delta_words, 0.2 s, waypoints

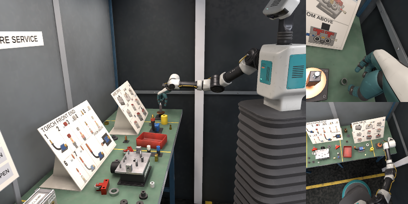R 53 522 1783, 1 100 -1, -76 1 65, 20, tips 15 23 124, 15 71 125, 6 43 74, -10 40 66, -21 39 60. Base. Camera 600, -1 27 96, 100 4 0

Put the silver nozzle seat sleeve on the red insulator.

R down 34 tipaway 0 close 1t500500500i500500500m500500499r500500500l500500500 B500500500
